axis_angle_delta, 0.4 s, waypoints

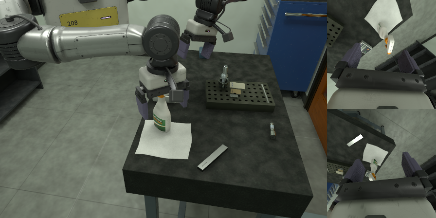R 607 42 342, 0 0 -100, 0 -100 0, 94. L 391 265 336, -1 -26 -96, 9 -96 26, 94. Base. Camera 1060 -175 722, -71 34 -62, 44 90 -1

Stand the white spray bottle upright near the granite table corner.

right position: 0.0 0.0 0.0; rotation: 0.97 -0.23 -0.01 0.1
left position: -2.4 -7.3 2.9; rotation: 0.95 0.28 0.11 4.7
base: 0.0 0.0 0.0
